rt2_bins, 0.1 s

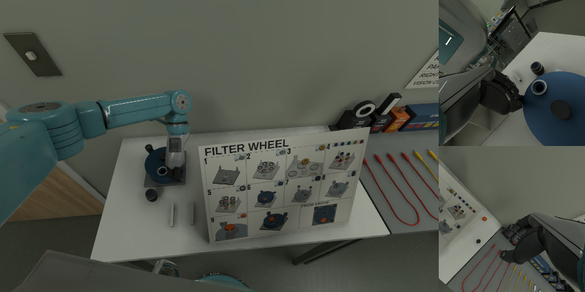R 468 -438 343, 0 0 -100, 92 39 0, 34, tips 15 22 125, 24 72 125, 6 71 125. L 418 199 69, 0 -1 -100, 98 20 0, 17, tips 16 -31 125, 24 -62 126, 7 -63 125. Base. Head 10 52. Camera 121 14 620, 60 11 -79, 18 -98 0

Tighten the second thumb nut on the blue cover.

0 128 128 128 128 128 128 163 128 128 128 128 128 128 128 128 128 128 128 128 128 128 85 250 128 128 128 128 128 128 128 128 128 128 128 128 128 128
